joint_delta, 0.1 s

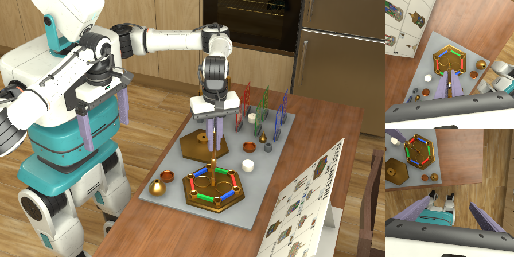R joints 118 32 -77 119 125 -101 93, 289 -97 1168, 0 0 -100, 0 -100 0, 128. L joints 96 29 -80 89 -85 103 20, 488 124 1066, 1 0 -100, -66 -75 0, 9. Torso joints 399. Base. Camera 1096 -835 1997, -46 65 -61, 82 57 -1

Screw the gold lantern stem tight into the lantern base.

L495500507499497504308498 B500500500
